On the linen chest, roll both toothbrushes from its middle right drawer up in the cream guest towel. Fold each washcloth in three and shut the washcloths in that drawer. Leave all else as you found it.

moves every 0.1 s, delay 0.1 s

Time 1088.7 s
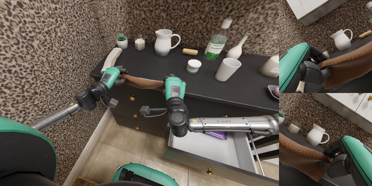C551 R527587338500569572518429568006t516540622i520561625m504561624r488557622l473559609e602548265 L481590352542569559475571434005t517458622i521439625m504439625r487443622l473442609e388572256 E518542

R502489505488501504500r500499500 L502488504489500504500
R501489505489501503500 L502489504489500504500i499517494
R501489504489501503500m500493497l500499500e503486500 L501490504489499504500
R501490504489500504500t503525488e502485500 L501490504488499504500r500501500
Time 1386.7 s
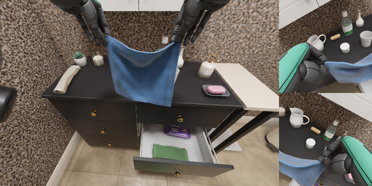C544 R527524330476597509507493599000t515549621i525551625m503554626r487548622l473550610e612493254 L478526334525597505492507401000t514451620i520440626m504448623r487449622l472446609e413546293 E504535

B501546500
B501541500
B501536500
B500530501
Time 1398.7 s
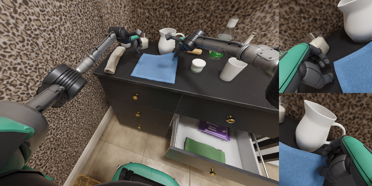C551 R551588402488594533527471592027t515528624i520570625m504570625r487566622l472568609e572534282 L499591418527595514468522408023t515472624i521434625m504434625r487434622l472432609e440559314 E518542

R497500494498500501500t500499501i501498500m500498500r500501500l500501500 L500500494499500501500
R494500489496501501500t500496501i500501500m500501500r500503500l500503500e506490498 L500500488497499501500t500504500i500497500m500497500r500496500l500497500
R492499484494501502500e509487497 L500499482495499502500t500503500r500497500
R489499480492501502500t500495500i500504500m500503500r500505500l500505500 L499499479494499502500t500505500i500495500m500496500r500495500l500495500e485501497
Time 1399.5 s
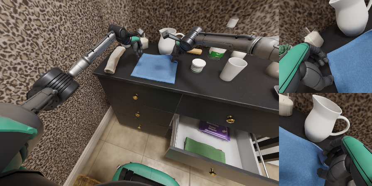C551 R545588391485597520530485594035t515522625i521572626m504573625r487572622l473574609e578528281 L499591406522597505468512406035t515478624i521428625m504428625r487428622l472425609e433560312 E518542

R492500485493500502500i500503499 L500499485496499501500
R495500490496500501500 L500500490497500501500
Lt500501500
Rm500500499 L500499499
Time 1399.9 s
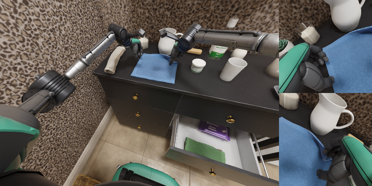C551 R541588384483598511530495595042t515519625i521576625m504577626r487575622l473577609e580526280 L498591399520598499469505405040t515480624i521425625m504426625r487425622l472423609e430561311 E518542

Ri499500500
Rm500499500
Ri499499501m500499500
Ri500499501
R501499502501500500500m500499500 L502500502
R503499505502500500500i500499500m500499500 L504500505
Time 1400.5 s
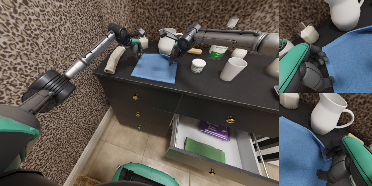C551 R541588384484598510530495595042t515519625i520576626m504576625r487575622l473577609e580526280 L498591399520598498469505405041t515481624i521425625m504425625r487425622l472423609e430561311 E518542

R505500510504501500500i500499500m500499500 L507500508
R508501513506501500500m500499500e495502502 L509501511
R509502515508501500500i500499500m500499500 L510503513
R509501515509502500500t500499500l500501500 L510504513
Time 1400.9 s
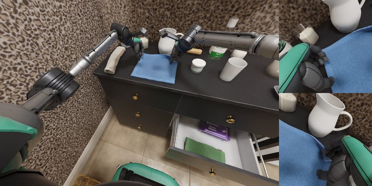C551 R543589388484597516531490594041t515519625i521575626m504575625r487575622l473577609e579527280 L501592402520598498469504405041t515481624i521425625m504425625r487425622l472423609e434560312 E518542

R509504514509502500500 L509506510
R508504514510502499500i500501500m500501501r500501500l500501500 L507506509
R508505512510502498500t500499500l500501500 L504508506
R506507510509501498500m500501500 L502508503
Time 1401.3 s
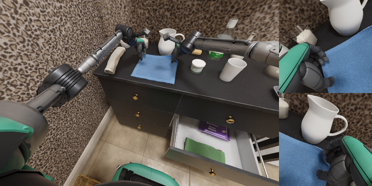C551 R547590395484595528534478592041t515519625i521575626m504575625r487575622l473578609e577530281 L505594407520598498469504405041t515481624i521425625m504425625r487425622l472423609e441558314 E518542

R506509507508500498500t500498500i500502500m500502500r500502500l500501500 L501510501
R504510505507500498500t500499500i500501500m500501500r500501500 L501511500
R503508504506500498500t500498500i500502500m500502500r500502500l500501500 L500510499
R501506503504500498500r500501500l500501500 L500507499
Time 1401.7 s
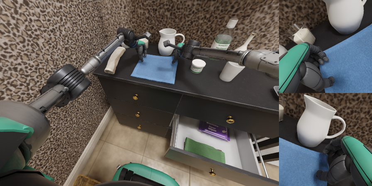C551 R550594399487591539534467588044t515517625i521576626m504577626r487577622l473579609e577534281 L505599408520598498469505405041t515481624i521425625m504425625r487425622l472423609e443559314 E518542

R500503501 L500504500
R500502500501500500500r500501500l500501500
R500500499t501497500i500503500m500502500r500503500l500503500 L499503498
Rt501498500i500501500m500501500r500501500l500501500 L499503496m500499500
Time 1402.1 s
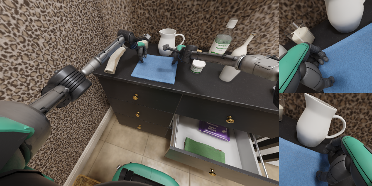C551 R550595400489590543533463587046t515516625i521578626m504578626r487578622l473580609e576536282 L505600408520598499469505405041t515481624i521425625m504426625r487425622l472423609e444560314 E518542

R500498498t500491500i500506500m500506500r500506500l500506500 L498503494
R499498497t500496500i500501500m500501500r500501500l500501500 L497503491
R499498496499500500500t500490500i500505500m500506500r500505500l500505500 L496503490t500503501m500500501
R499498496t500495500i500501500m500501500r500501500 L496503490
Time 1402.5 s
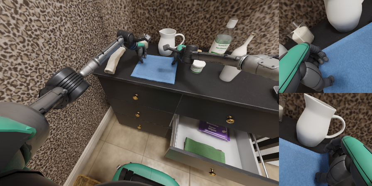C551 R550595399489589543533463586055t515511625i521582626m504582626r487583622l473585609e577535281 L505600406520598499469505405040t515479624i521425625m504424625r487425622l472423609e441561313 E518542

R499498496t500489499i500507500m500507500r500507500l500504500 L496503490t500504501
R499498496t500494499i500503500m500503500r500503500 L496503490m500501500
R499498496t500489499i500507500m500507500r500507500l500504499 L497503491t499504500
R499498497t500493500i500503500m500503500r500503500 L497503492
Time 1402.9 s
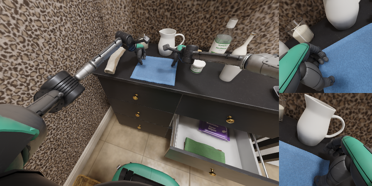C551 R549594397489590542534463587069t515503624i521587626m504587626r487588622l472589609e579534281 L504600402520598499469505405041t516480625i521425625m504424626r487425622l472423609e436563311 E518542

R500499498499500500500i500508500m500508500r500508500l500507497 L497503494t499504500m501501500
Rt500495500i500509500m500509500r500509500l500508497 L498503495
R500500499
Rt499498500 Lt499503500
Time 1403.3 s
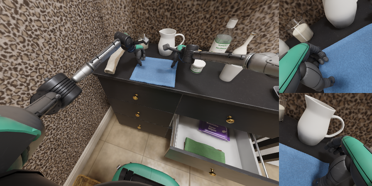C551 R549594396489590542533464587085t515495624i521595626m504595626r487596622l473594607e580533280 L503600400520598499469505405041t515481624i521425625m505425626r487425622l472423609e434564310 E518542

Lm499501499
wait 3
Rt499501501 Lt498503500
R499501501
hold
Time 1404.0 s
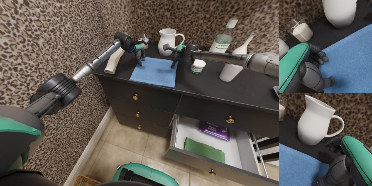C551 R549594396489590542534464587090t515493624i521599626m503599626r487599622l473598606e580533280 L503600400520598499469505405041t515482624i521425625m504426625r487425622l472423609e434564310 E518542

Rt500501500 Lm500499501
Lt499502501
Lt500499500r500503500l500503500
R500499500t500502500i500497500m501496500r500497500l500499501 L499503500t500494500i500503500m500501500r500506500l500506500
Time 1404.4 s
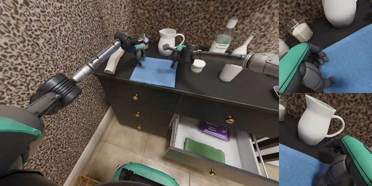C551 R549594396489590542533464587089t515495625i521599626m503599626r487599622l473598606e580533280 L503600400520598499469505405042t515482624i521425625m504426625r487425622l472423609e434564310 E518542

R499496498500499500500t500504500i500496500
R498494496499499501500m500496500r500496500l500496502 Lt500496500i500502500
R497495494497499501500t500503500i500497500m500496500r500496500l500498501 Li500501500m500502500r500503500l500503500
R496496492495498501500t500506500i500497500m500496500r500496500l500495502
